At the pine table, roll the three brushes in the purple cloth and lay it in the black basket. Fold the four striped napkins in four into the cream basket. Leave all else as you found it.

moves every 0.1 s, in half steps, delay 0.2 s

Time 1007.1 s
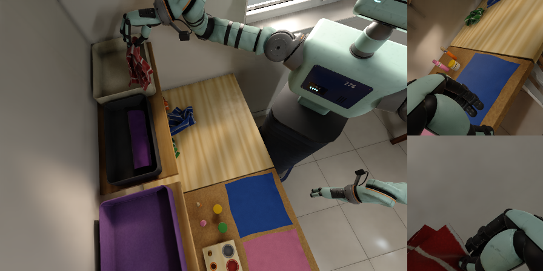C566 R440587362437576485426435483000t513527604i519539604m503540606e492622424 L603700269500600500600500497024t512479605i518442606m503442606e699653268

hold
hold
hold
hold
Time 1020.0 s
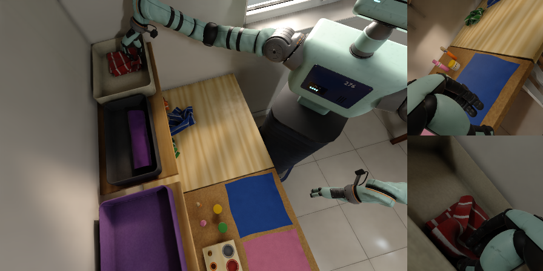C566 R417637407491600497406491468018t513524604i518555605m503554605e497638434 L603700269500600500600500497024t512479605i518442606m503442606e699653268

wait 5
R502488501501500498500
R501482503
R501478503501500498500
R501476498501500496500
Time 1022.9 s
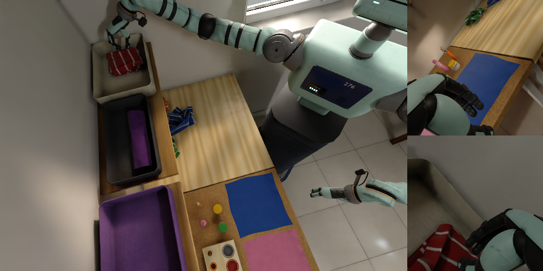C566 R411621401486599495405485471013t513526604i518552605m503552605e493625428 L603700269500600500600500497024t512479605i518442606m503442606e699653267

R475524494496500518500t500505499i499496499m500498499
R475524494497498516500t500499500i500499500m500499500
R483522494497498509500t500503499i500497499m500498499
R492518497498500506500t500500501i500502500m500501500
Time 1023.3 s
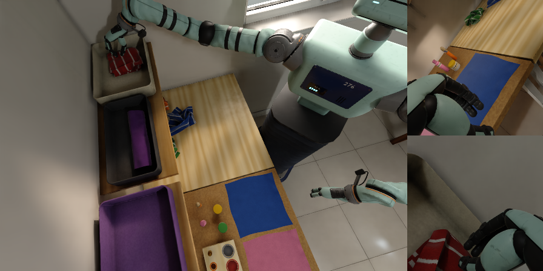C566 R404628399474596491408473471008t513528604i518549605m503549605e493633427 L603700269500600500600500497024t512479605i518442606m503442606e699653267

R498514499t500501500i500500499m500499500
R499514497499500502500t500505499i500498499m500499500
R499514497499500502500t500500501i500501500m500501500
R498514499i500502501
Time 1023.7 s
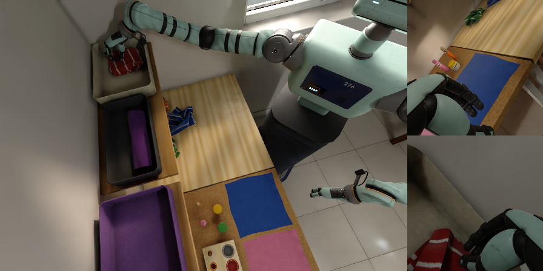C566 R401633398469595490410468471006t513530604i518548605m503549605e493637426 L603700269500600500600500497024t512479605i518442606m503442606e699653267

R496514499499500504500t500497501
R497514497t500499500
R499508496
R500504494
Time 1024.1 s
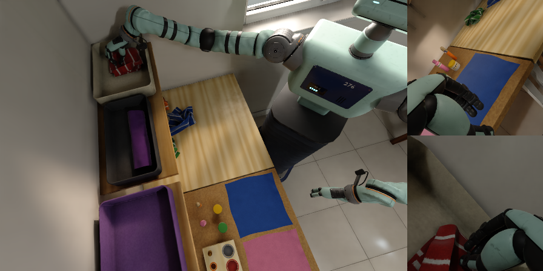C566 R399637397468594489410466471006t513530605i518549605m503549605e494640426 L603700269500600500600500497024t512479605i518442606m503442606e699653267

R500502494
R501500492
R500500487
R498500482
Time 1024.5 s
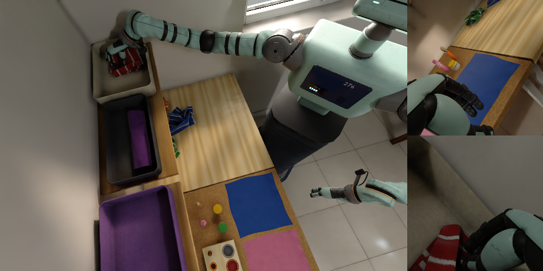C566 R399639396467594489411466471007t513530605i518549605m503549605e494641426 L603700269500600500600500497024t512479605i518442606m503442606e699653267

R496498482
R496498482t501499500
R496498482t501498500
R498498482
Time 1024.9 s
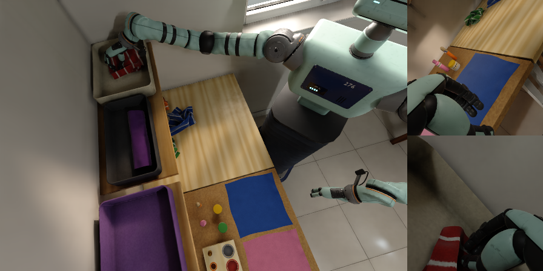C566 R398639393467594489411466471006t512530604i518549605m503549605e493640423 L603700269500600500600500497024t512479605i518442606m503442606e699653267

R498498480t502498501
R496498480
R496498482
R498496482
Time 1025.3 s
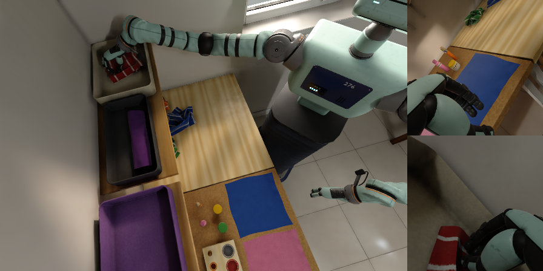C566 R397639388467594489410466471006t512530604i518549605m503549605e492640420 L603700269500600500600500497024t512479605i518442606m503442606e699653267

R500486487
R504478495
R507472498
R510470497t499501500
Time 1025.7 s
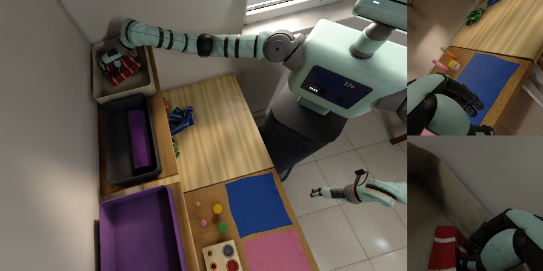C566 R396638385468594489410466471008t513529605i518549605m503549605e490639417 L603700269500600500600500497024t512479605i518442606m503442606e699653267

R510470495
R510470495
R523466501501500498500
R536462506501500496500
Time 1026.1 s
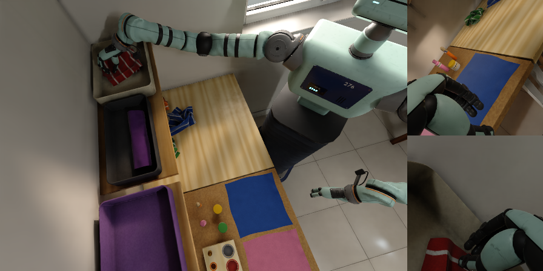C566 R397633384467594489411466471007t513529605i518549605m503549605e490636417 L603700269500600500600500497024t512479605i518442606m503442606e699653267

R542460506502500494500
R544460507502500494500
R544462508502500494500
R542462506502500494500
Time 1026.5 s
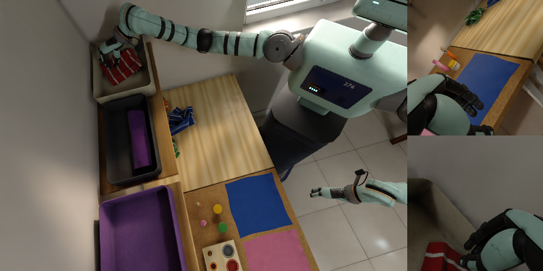C566 R403626384470595490410468471007t513530605i518549605m503550605e490634419 L603700269500600500600500497024t512479605i518442606m503442606e699653267

R542460506502500494500
R539466505502500494500
R524478504
R510490501
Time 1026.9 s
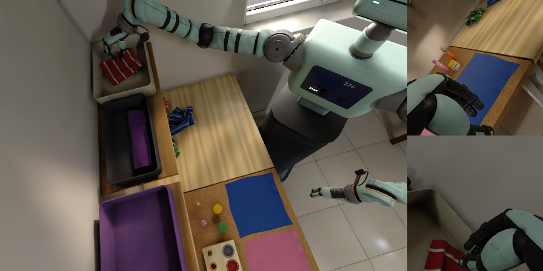C566 R412618385473596492409472471007t513530605i518549605m503550605e491630423 L603700269500600500600500497024t512479605i518442606m503442606e699653267

hold
hold
R489510502
R473524504499500502500
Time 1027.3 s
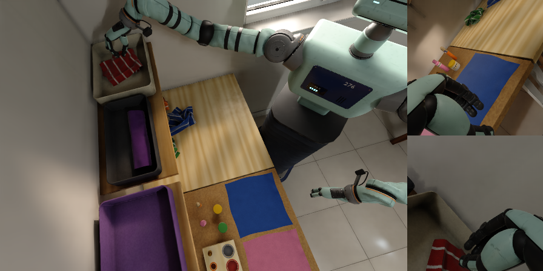C566 R415616386475596492408473471007t513530605i518549605m503550605e492629424 L603700269500600500600500497024t512479605i518442606m503442606e699653267

R468528502499500504500
R468528502499500504500
R468528502499500504500
R468530502499500504500
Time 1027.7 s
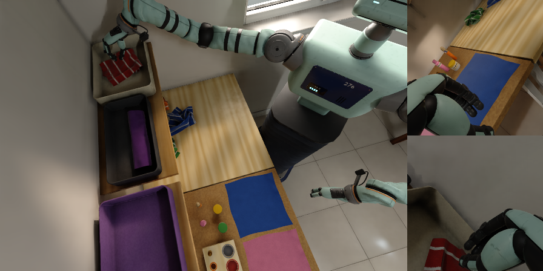C566 R410620386474596492408472471007t513530605i518549605m503550605e491631422 L603700269500600500600500497024t512479605i518442606m503442606e699653267

R468528502499500504500
R472526501498500506500
R482522502
R490516505
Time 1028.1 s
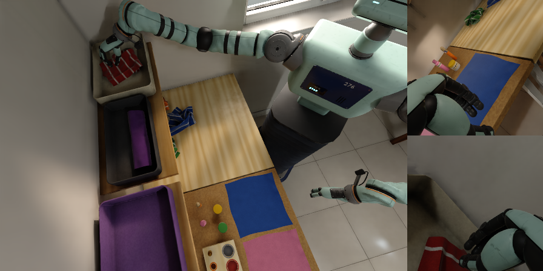C566 R401628386472596490409470471007t513530605i518549605m503550605e490633419 L603700269500600500600500497024t512479605i518442606m503442606e699653267

R497512503499500504500
R499512504
R497514503
R497514503499500502500
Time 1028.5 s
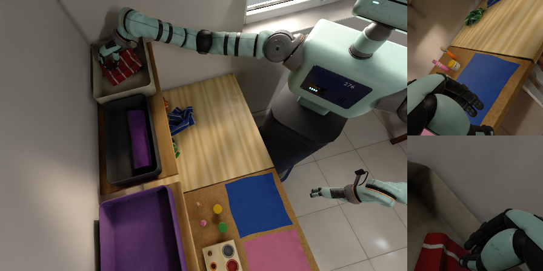C566 R398632386469595489410468471007t513530605i518549605m503550605e490635419 L603700269500600500600500497024t512479605i518442606m503442606e699653267

R497514503499500504500
R499514504
R501510503
R502504501
